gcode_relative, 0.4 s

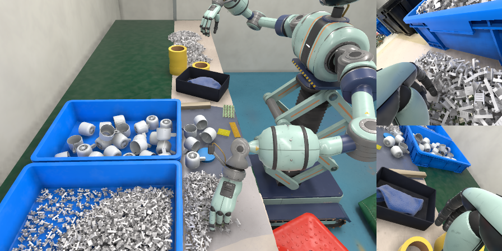R 487 -348 236, -1 0 -100, 70 71 0, 46, tips 15 16 124, 21 77 125, 4 77 126, -12 77 122. L 553 604 9, 0 0 -100, -41 -91 0, 42, tips 15 -8 118, 15 -87 119, 6 -44 74, -10 -40 66. Camera 658 1001 671, -3 -78 -62, -100 3 1

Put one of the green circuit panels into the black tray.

T1 G91 G1 X0.0 Y0.0 Z0.0 A0.0 B0.0 C0.0 S45.8
T2 G91 G1 X1.7 Y-1.4 Z3.0 A-0.2 B-0.2 C-3.7 S42.8
